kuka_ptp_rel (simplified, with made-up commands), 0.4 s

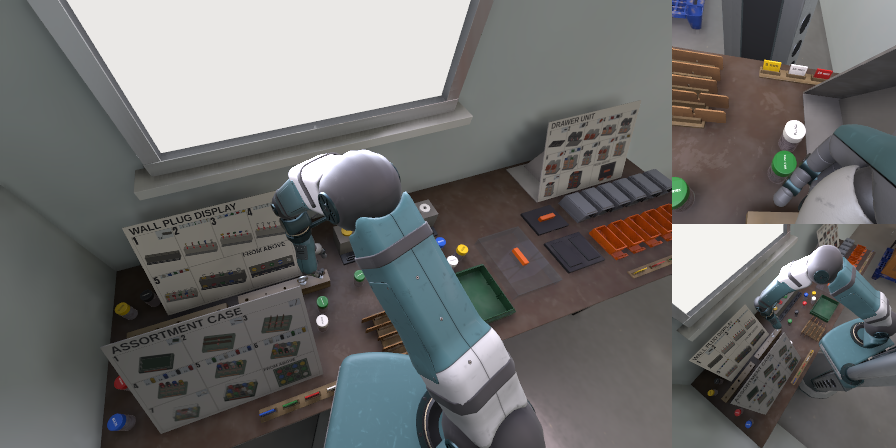R joints -48 51 92 56 -127, 395 313 149, 40 -27 -88, -91 -6 -40, 14, tips 15 26 124, 15 67 125, 6 43 74. Torso joints 768. Base. Camera 11 189 910, 56 12 -82, 21 -98 0

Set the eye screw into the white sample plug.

PTP_REL {A1 -3.36, A2 6.29, A3 -11.03, A4 14.37, A5 -21.87}
GRIP(14.0)
